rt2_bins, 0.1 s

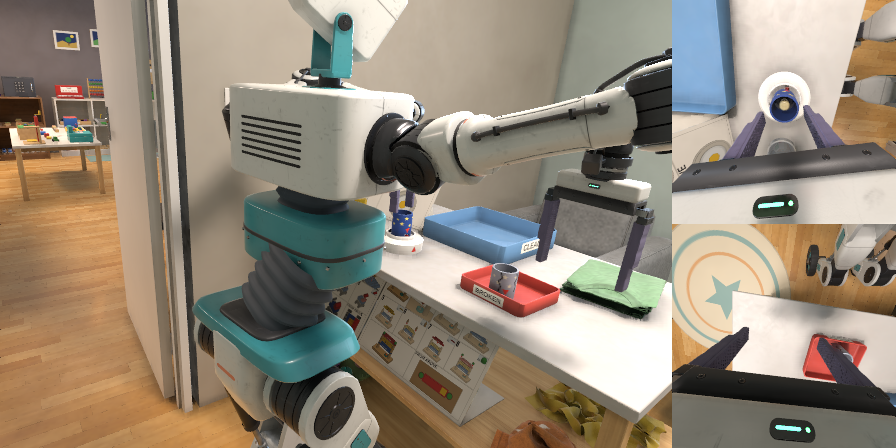R 300 -420 163, 0 0 -100, 14 99 0, 128. L 472 98 125, 0 0 -100, -100 -9 0, 72. Base. Camera -518 -610 460, 68 66 -32, 71 -70 5

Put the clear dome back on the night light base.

0 128 128 128 128 128 128 0 130 142 134 128 128 159 112 128 128 128
